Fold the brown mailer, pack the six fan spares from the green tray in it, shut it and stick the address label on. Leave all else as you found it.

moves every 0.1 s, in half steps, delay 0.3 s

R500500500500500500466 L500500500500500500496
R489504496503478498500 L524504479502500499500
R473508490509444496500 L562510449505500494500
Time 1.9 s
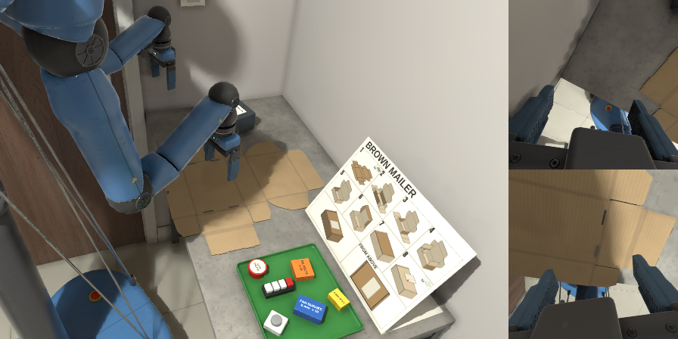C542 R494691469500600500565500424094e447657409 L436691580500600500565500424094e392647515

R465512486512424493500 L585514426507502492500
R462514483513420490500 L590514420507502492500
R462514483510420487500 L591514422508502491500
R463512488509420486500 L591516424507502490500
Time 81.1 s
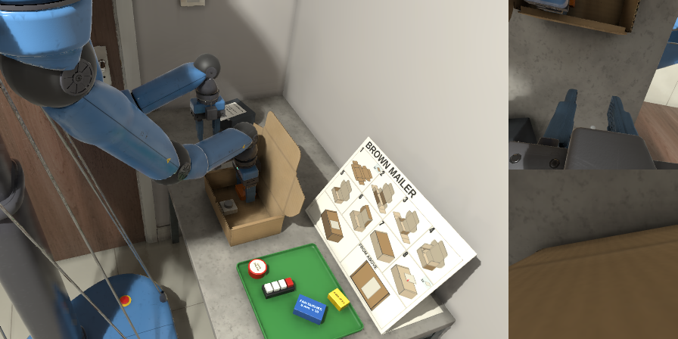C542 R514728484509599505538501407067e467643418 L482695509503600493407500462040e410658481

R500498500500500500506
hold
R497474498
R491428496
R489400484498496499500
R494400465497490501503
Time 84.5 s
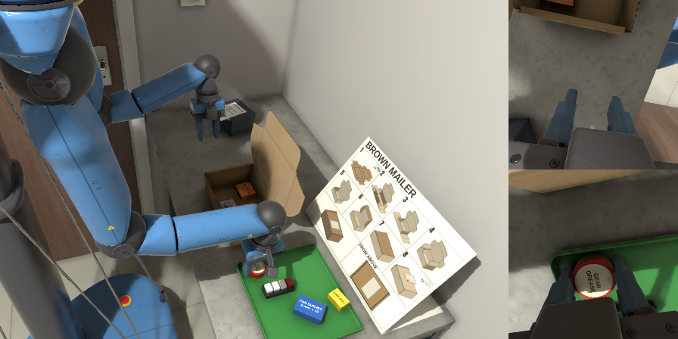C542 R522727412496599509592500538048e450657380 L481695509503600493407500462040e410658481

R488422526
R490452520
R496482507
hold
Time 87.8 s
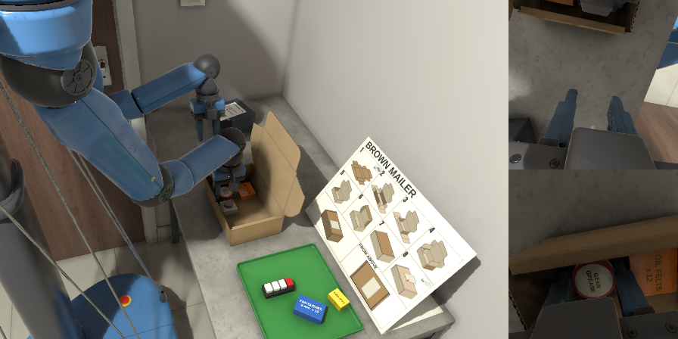C542 R498728479496599510593500538048e459650408 L482695509503600493407500462040e410658481

hold
hold
R500472500
R500424500
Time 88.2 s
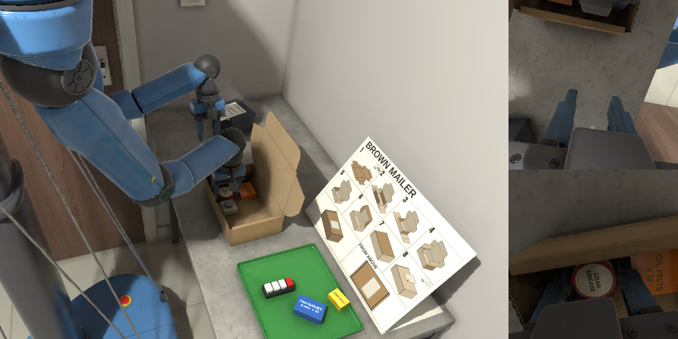C542 R498728479496599510593500538058e459650408 L482695509503600493407500462040e410658481

R508398488500506500509
R518400469498516499500
R533428441497532501500
R554468413497550501500
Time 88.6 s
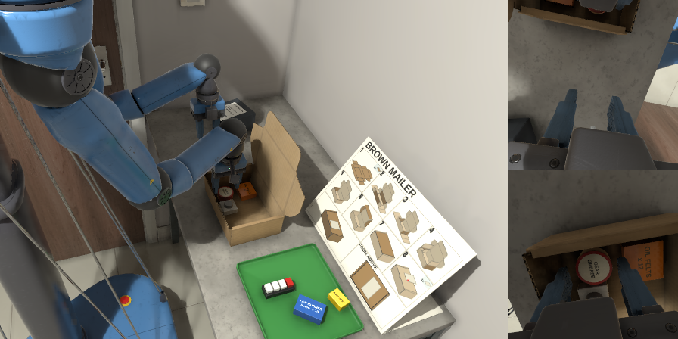C542 R499714479496599511593500536058e457651405 L482695509502600493407500462040e410658481

R564494394497560501500
R567502389498564499500
R566502390500564500500
R566502390500564500500
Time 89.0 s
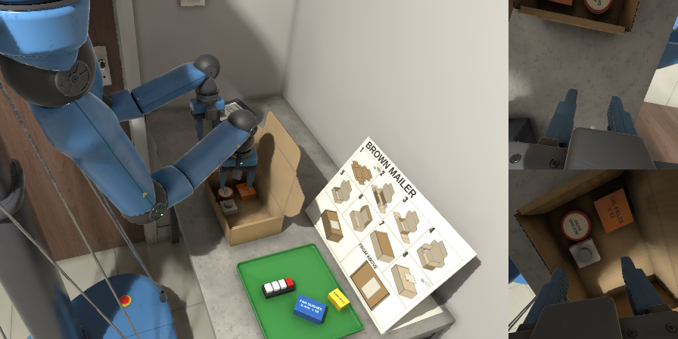C542 R509704461500599510600500503067e456654396 L481695509503600493407500462040e410658481

R567504393498570499500
R564506396498582499500
R563508402500590500500
R557512411500592500500
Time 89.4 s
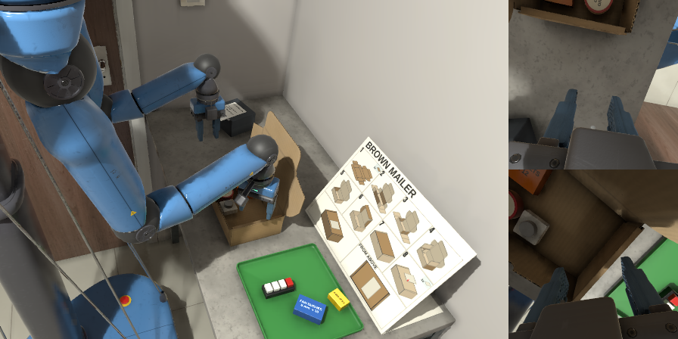C542 R524705437505599509589500454067e455656387 L481695509503600493407500462040e410658481

R556516413498592499500
R556520405497588501500
R558522399498580499500
R556526398498572499500
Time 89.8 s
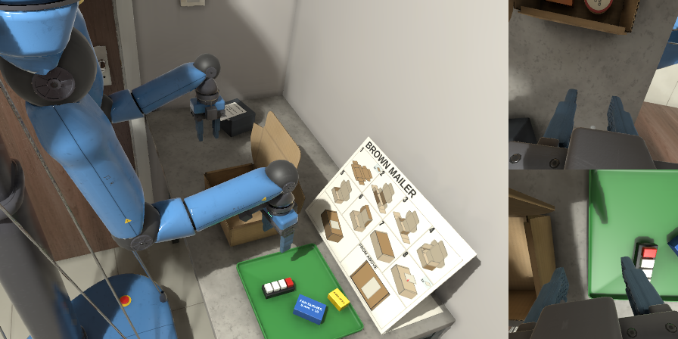C542 R536707417509599505538501408067e457656384 L482695509503600493407500462040e410658481

R556526398498568499500
R554526397498566499500
R542520420499550497500
R519508463499522497500
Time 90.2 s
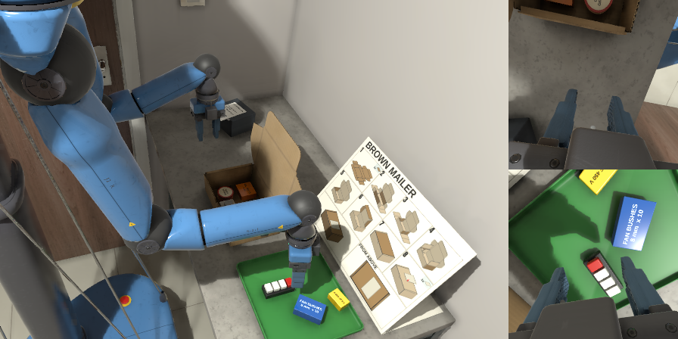C542 R549713394510600499482500402067e464654381 L481695509503600493407500462040e410658481

R504500493498504499500
hold
hold
hold
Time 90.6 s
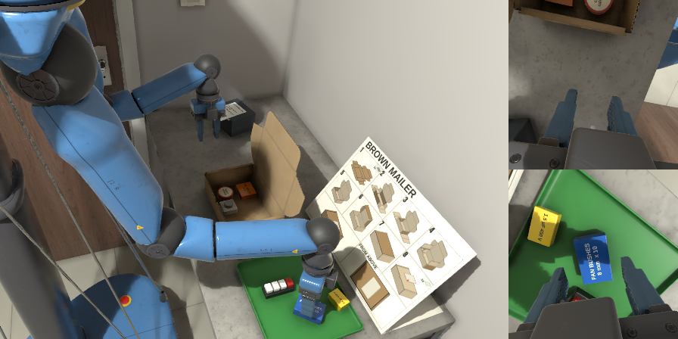C542 R554716384510599496460500408067e469653379 L482695509502600493407500462040e410658481

R504542498
R507578497500500500460
R504560498500500500460
R501524498500500500460
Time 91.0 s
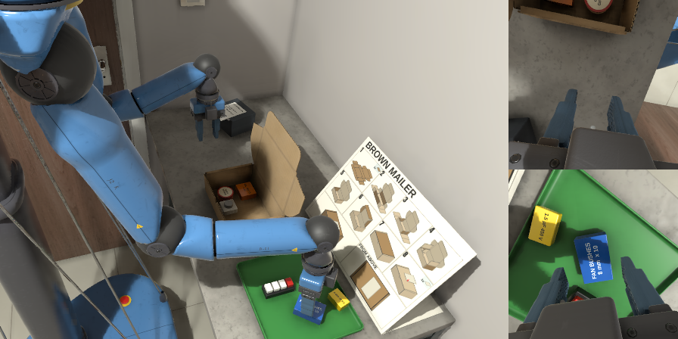C542 R555719384510599496460500408067e470653379 L481695509503600493407500462040e410658481

hold
R500500500500500500460
R500500500500500500460
R500494500500500500490
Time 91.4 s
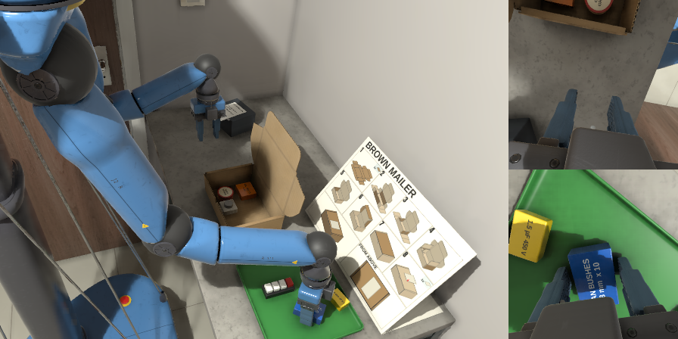C542 R555727383510599496460500408047e472652379 L482695509502600493407500462040e410658481

R499462502500498500490
R498426506500496500490
R490412520500490500500
R480422530500484500500
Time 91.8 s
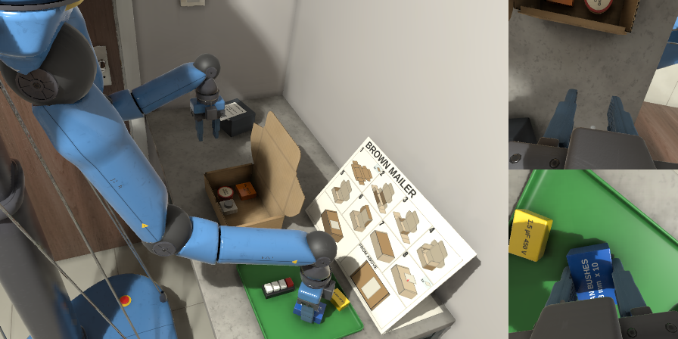C542 R555724384510599496461500408044e471652379 L482695509502600493407500462040e410658481

R485454524500488500500
R493484510
hold
R501500498
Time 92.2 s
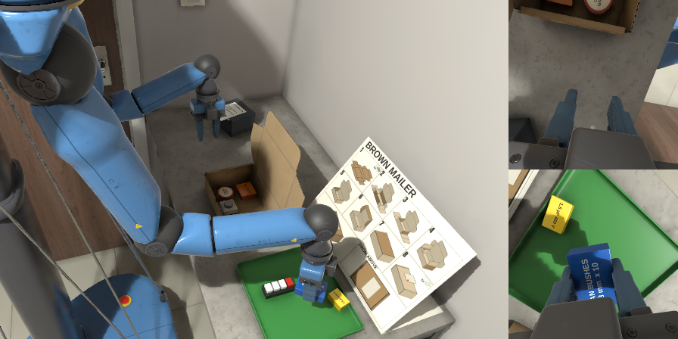C542 R553708388511599497469500405044e467653380 L481695509503600493407500462040e410658481

hold
hold
hold
R470494547500482500500
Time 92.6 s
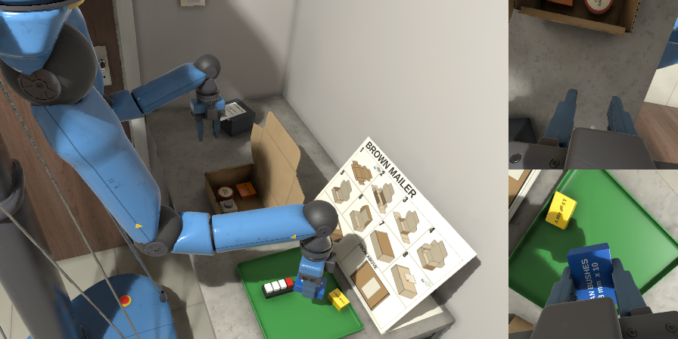C542 R553708388510599497469500405044e467653380 L482695509502600493407500462040e410658481

R440488592500464500500
R428486608500458500500
R430486609502458501500
R436488611502456501500
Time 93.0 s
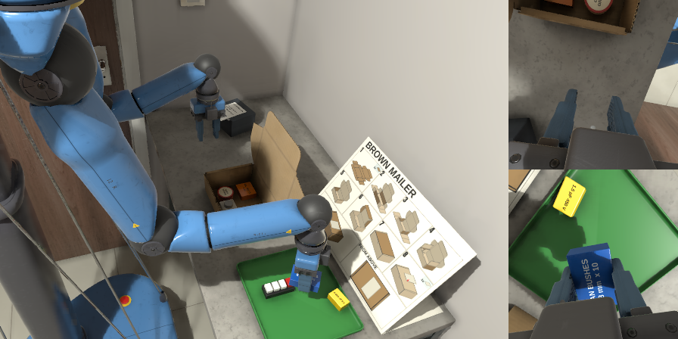C542 R546707398511599498482500402044e462655382 L482695509502600493407500462040e410658481

R441490614502456501500
R451492616502462501500
R459494619500472500500
R466498623500480500500
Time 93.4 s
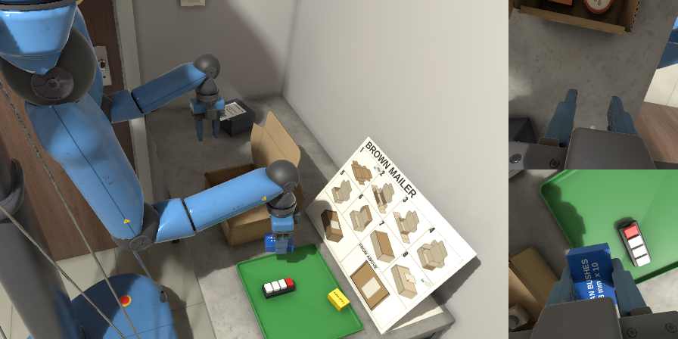C542 R532705423511599502515500401044e455656385 L481695509503600493407500462040e410658481

R469500623502486501500
R471500622502488501500
R473506616502490501500
R479536589502494501500
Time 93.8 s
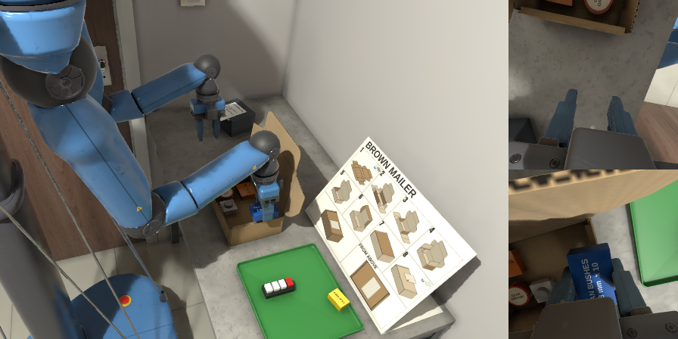C542 R524704449510599503531499405044e459654394 L482695509502600493407500462040e410658481

R486568555503496499500
R493588526
R498590506
R500564500
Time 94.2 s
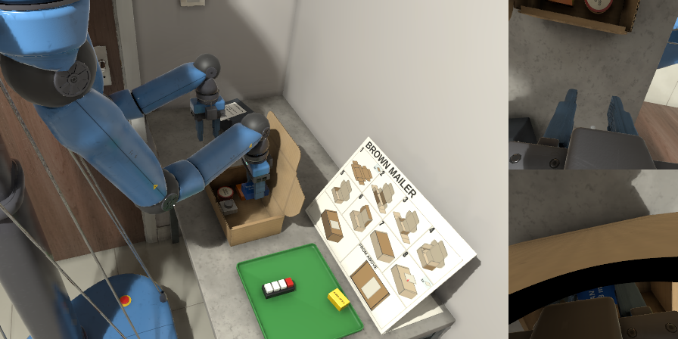C542 R520713469510599504536500407044e463650405 L482695509503600493407500462040e410658481

R500532500500500500500
R500512500
hold
hold
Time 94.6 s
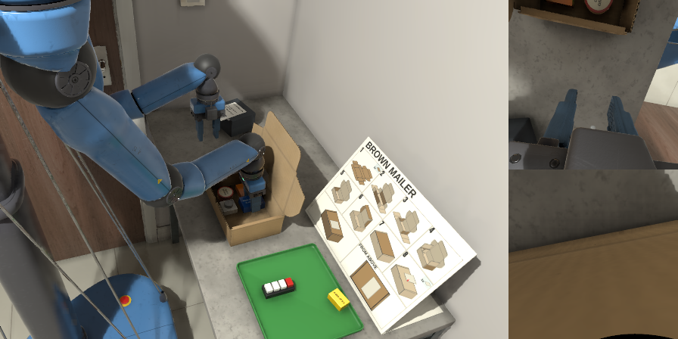C542 R519727470510599504537500407044e464649407 L482695509503600493407500462040e410658481

hold
R500500500500500500515
R500500500500500500509
hold
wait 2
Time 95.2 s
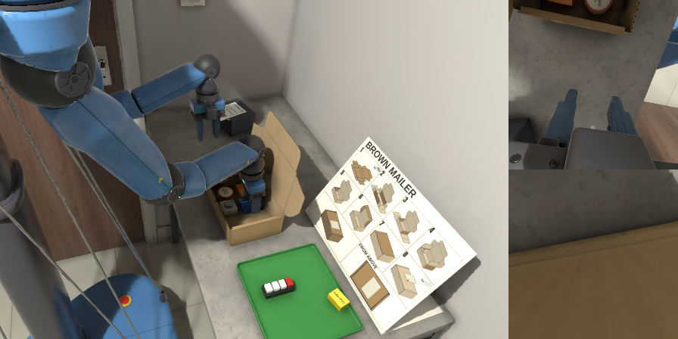C542 R519728470510599504537500407044e464649408 L482695509503600493407500462040e410658481

hold
R498490499
R495448497
R493408493500500500503
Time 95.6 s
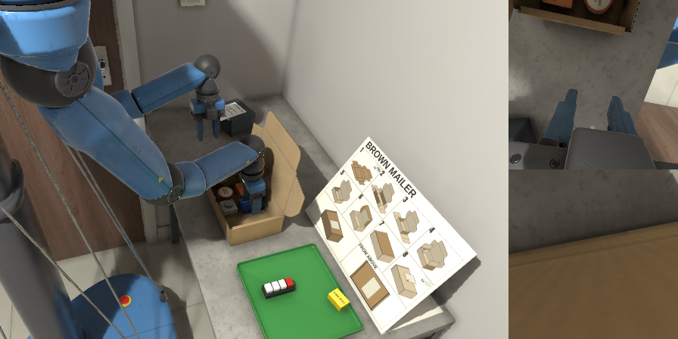C542 R519728470510599504537500407053e464649408 L482695509503600493407500462040e410658481

R497398475
R505410448
R519448415
R531486389
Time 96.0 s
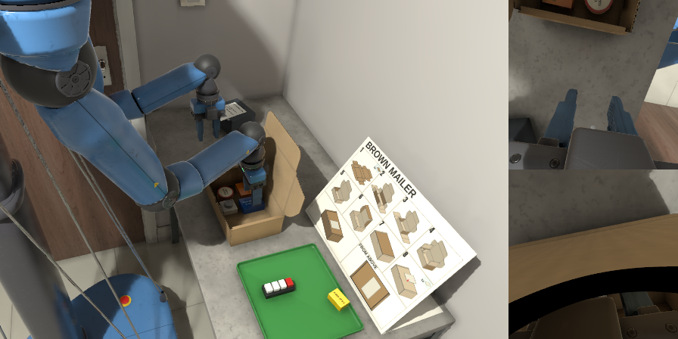C542 R519711467510599504537500407053e461651403 L482695509503600493407500462040e410658481

R534502377499502502500
R534506377
R535514382498502499500
R536522385
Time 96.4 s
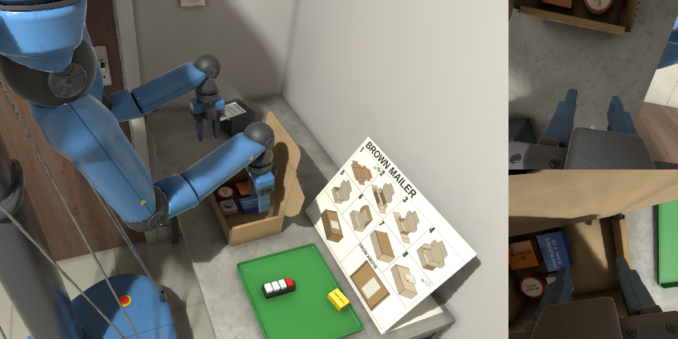C542 R524704445510599505536501407056e457655392 L482695509503600493407500462040e410658481

R535530390498502499500
R536536392
R538538393
R536534400498502499500
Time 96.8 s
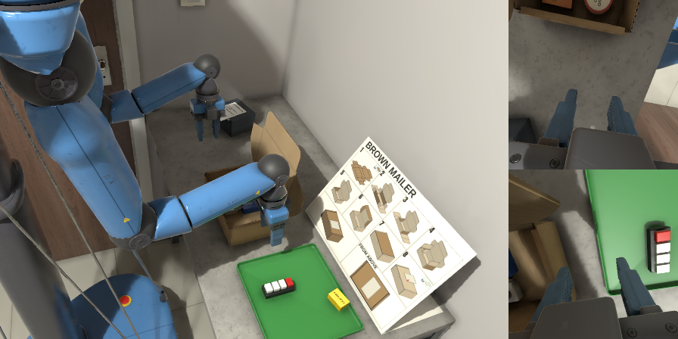C542 R532709420510599504535501406056e454657384 L481695509503600493407500462040e410658481

R521520438
R507506478
hold
hold
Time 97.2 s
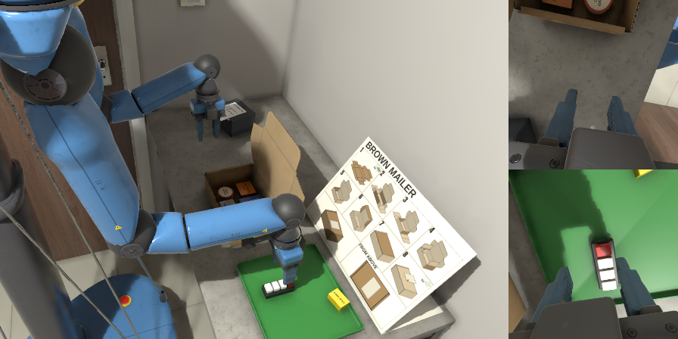C542 R539716400510599504534501406056e455657380 L482695509503600493407500462040e410658481

R496542495
R493578488500502500460
R494560491502502501460
R498524496500500500460
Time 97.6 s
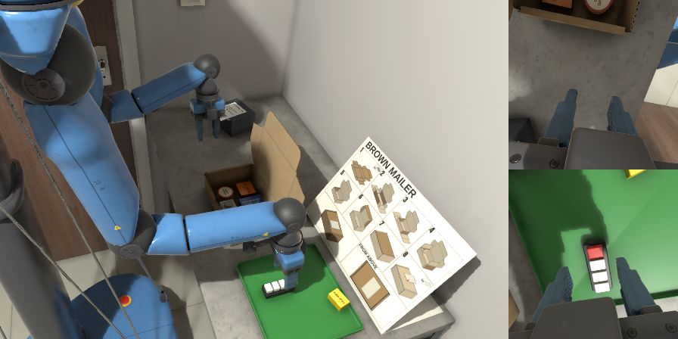C542 R539719400510599504534500406056e455657380 L481695509503600493407500462040e410658481

hold
R499500502500500500460
R499498502500500500463
R500492500
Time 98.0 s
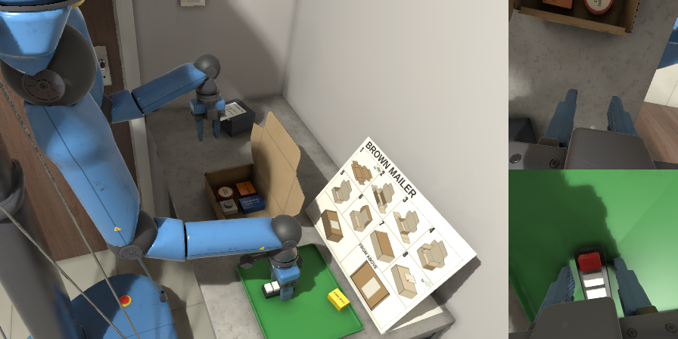C542 R538728399510599504534500406037e455657380 L482695509502600493407500462040e410658481

R500462500
R498428503
R491414521
R486422534
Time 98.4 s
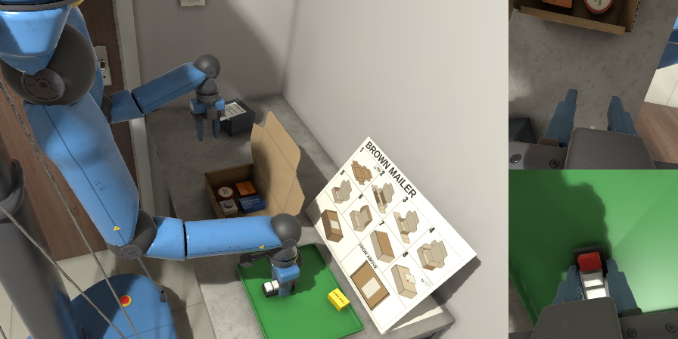C542 R538724399510599504534500406033e454657380 L482695509502600493407500462040e410658481

R489454524
R496486509
hold
hold
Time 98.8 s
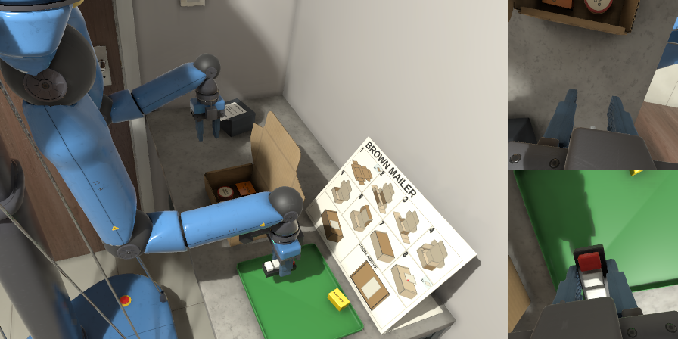C542 R536708404510599503534500406033e453657381 L481695509503600493407500462040e410658481

hold
hold
R486490548500498500500
R473484597500496500500
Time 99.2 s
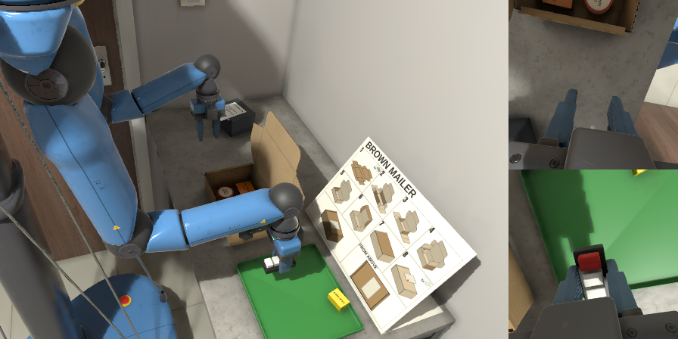C542 R536708404510599504534500406033e453657381 L482695509502600493407500462040e410658481

R470482614500496500500
R470484614
R475488612502498501500
R479494610
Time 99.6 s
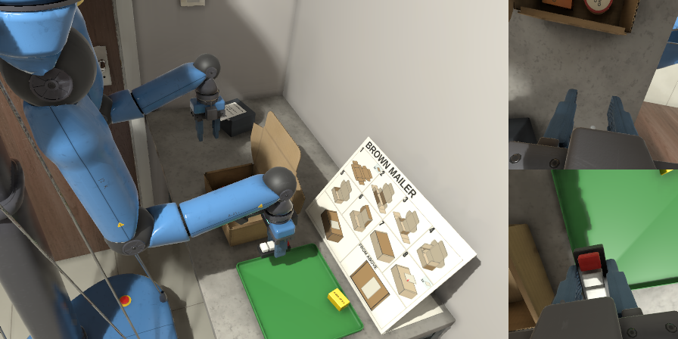C542 R531706420510599503536500407033e454657384 L481695509503600493407500462040e410658481

R479500610
R481512604
R487542575
R493570541
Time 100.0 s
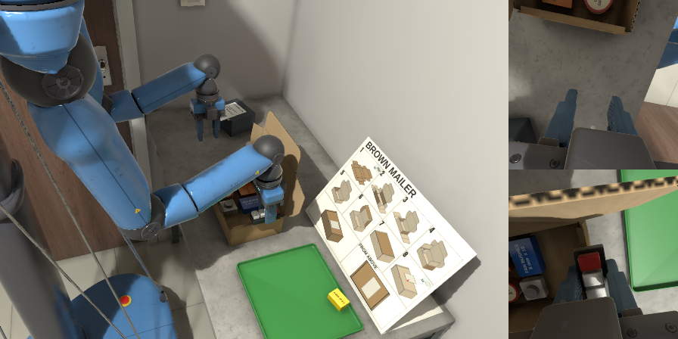C542 R526705445510599504536500407033e459654393 L482695509502600493407500462040e410658481

R497586515501498498500
R499586502
R499560497
R499532497
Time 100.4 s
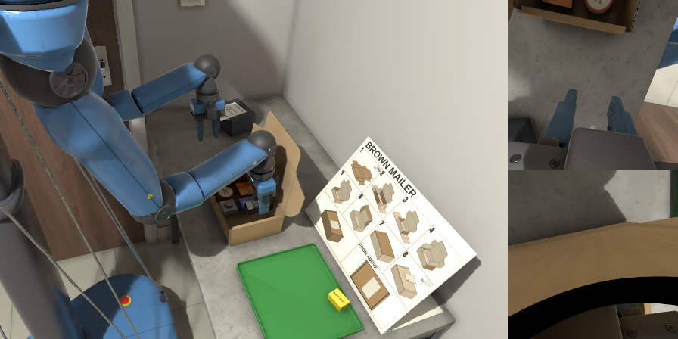C542 R525718456510599504537500407033e462652399 L482695509503600493407500462040e410658481

hold
R500502500
hold
hold
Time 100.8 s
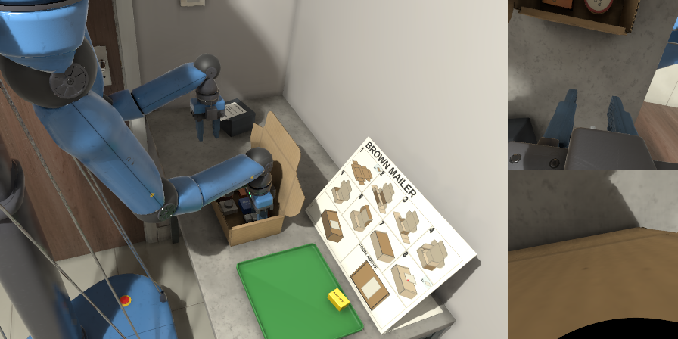C542 R524727456510599504537500407033e462652399 L482695509503600493407500462040e410658481

R500500500500500500515
R500500500500500500509
hold
hold
hold
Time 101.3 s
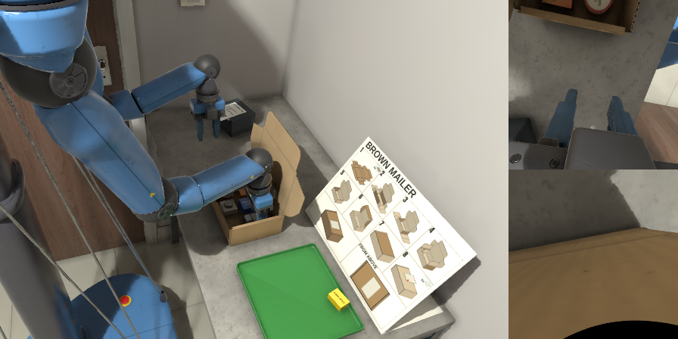C542 R524728456510599504537500407040e462652399 L482695509503600493407500462040e410658481

hold
R498490499
R497448498
R495406492500500500527
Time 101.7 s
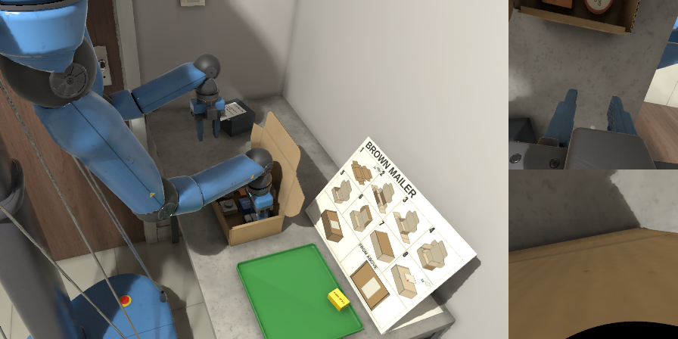C542 R524728456510599504537500407042e462652399 L482695509503600493407500462040e410658481

R498398473500498500500
R505412448499494502500
R515450414499492502500
R527486389500490500500
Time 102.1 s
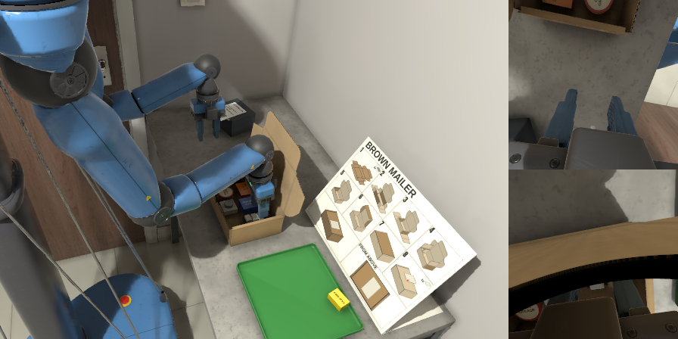C542 R524711453511599504538500407044e459654396 L482695509503600493407500462040e410658481

R538506379499488502500
R547512383499488502500
R561518394500488500500
R577520407498490499500
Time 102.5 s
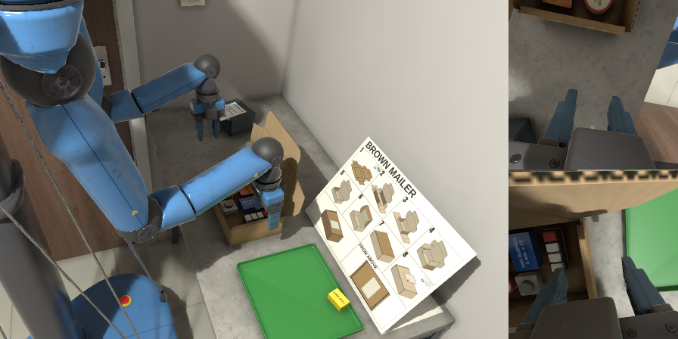C542 R530705431510599505545501411069e456656387 L481695509503600493407500462040e410658481

R591520421498494499500
R597522434498494499500
R601522439498494499500
R601522439498496499500
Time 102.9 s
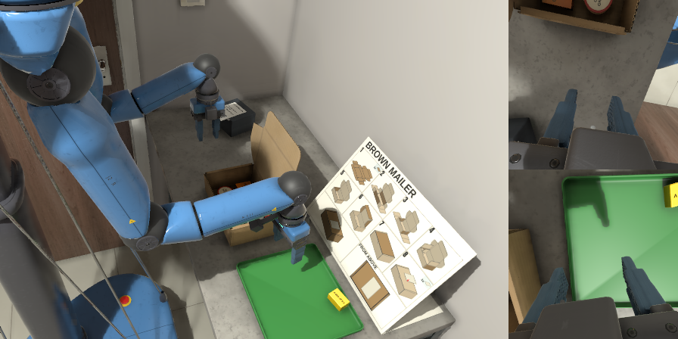C542 R546709411509599506551501414069e464654384 L481695509503600493407500462040e410658481

R602520437498496499500
R595518442500496500500
R557510463
hold
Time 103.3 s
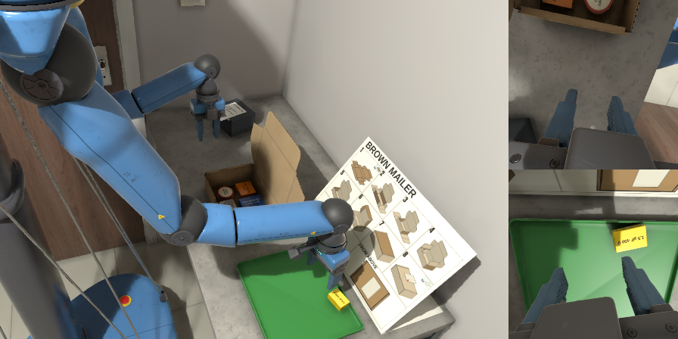C542 R568714397508599506554501416069e484646383 L482695509503600493407500462040e410658481

R501498498499500497500
hold
R500504500
R501534498500498500500
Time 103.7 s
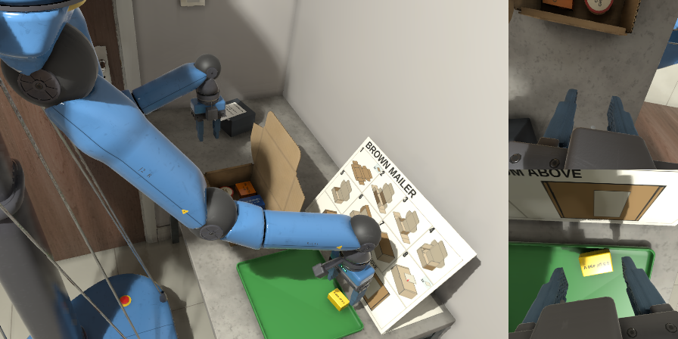C542 R575716393508599506555501417069e492641382 L482695509502600493407500462040e410658481

R502560497500494500460
R499548497500496500460
R499520497500500500460
R498504499500500500460
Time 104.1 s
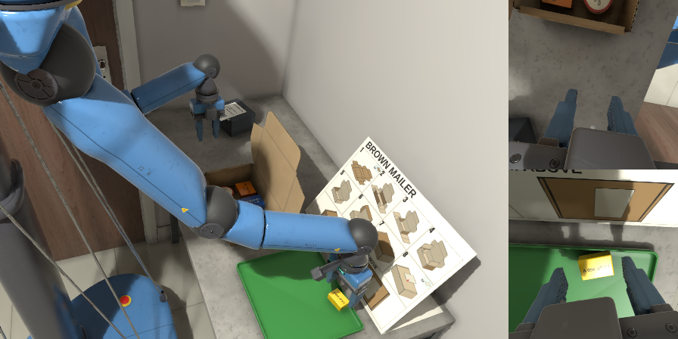C542 R575723392508599506557501418069e495639382 L481695509503600493407500462040e410658481

R499498502498500499460
R499498502498500499490
R500492500500500500490
R500462500500500500490
